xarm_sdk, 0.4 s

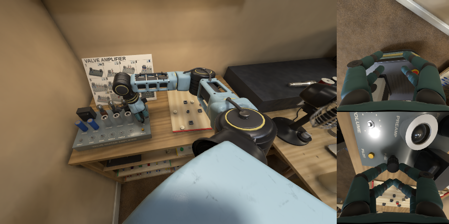R 452 -238 923, -9 -19 -98, 89 -45 0, 21, tips 19 -18 131, 19 19 131, -19 6 126, -19 -6 126. L 51 316 418, -10 0 -99, 98 -17 -10, 40, tips 19 28 131, 19 -28 131, -19 -28 131, -19 27 131. Base. Head -47 50. Camera 105 -56 1398, 44 -47 -77, -73 -68 0
right.set_servo_cartesian([451.6, -238.0, 922.8, 179.8, 12.0, 63.1])
right.set_gripper_position(157)
right.move_thumb(18.9, -18.0, 130.7)
right.move_index(18.6, 18.8, 130.9)
right.move_middle(-18.6, 5.6, 126.3)
right.move_ring(-18.6, -5.7, 126.2)
left.set_servo_cartesian([50.9, 316.2, 417.6, -174.3, 1.0, 80.1])
left.set_gripper_position(306)
left.move_thumb(18.6, 28.1, 131.3)
left.move_index(18.6, -28.3, 131.3)
left.move_middle(-18.6, -27.6, 131.4)
left.move_ring(-18.6, 27.5, 131.4)
base.move(0.0, 0.0, 0.0)
head.move(-47.1, 50.1)

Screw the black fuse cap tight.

right.set_servo_cartesian([442.6, -224.5, 923.3, 179.9, 12.1, -1.0])
right.set_gripper_position(44)
right.move_thumb(18.9, -1.2, 124.7)
right.move_index(18.6, -6.9, 119.9)
right.move_middle(-18.6, -4.6, 120.7)
right.move_ring(-18.6, 4.6, 120.8)
left.set_servo_cartesian([50.9, 316.2, 417.7, -174.3, 1.0, 80.1])
left.set_gripper_position(305)
left.move_thumb(18.6, 28.2, 131.3)
left.move_index(18.6, -27.9, 131.6)
left.move_middle(-18.6, -28.1, 131.6)
left.move_ring(-18.6, 28.0, 131.7)
base.move(-0.2, -0.1, 0.0)
